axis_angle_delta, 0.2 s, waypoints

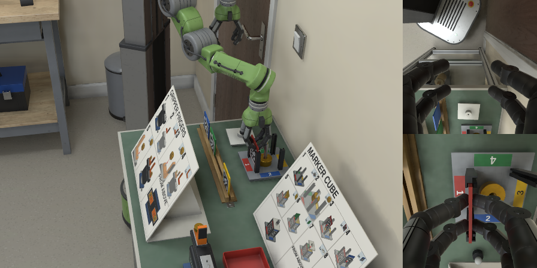R 449 -449 902, 0 2 -100, 86 52 1, 0, tips 19 -6 146, 18 8 146, -18 7 146, -18 -7 146. L 227 -37 1041, 0 0 -100, 88 47 0, 49, tips 18 33 146, 18 -33 146, -18 -33 146, -18 33 146. Base. Camera 697 -1882 2025, -23 76 -60, 95 30 2

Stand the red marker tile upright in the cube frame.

right position: 0.0 0.0 -0.9; rotation: -0.52 -0.81 0.28 0.1; thumb: 0.0 2.2 -1.2; index: 0.0 -3.1 -2.0; middle: 0.0 -3.0 -1.9; ring: 0.0 2.9 -1.8
left position: 0.0 0.0 0.0; gripper: 4.9; thumb: 0.0 0.0 0.0; index: 0.0 0.0 0.0; middle: 0.0 0.0 0.0; ring: 0.0 0.0 0.0
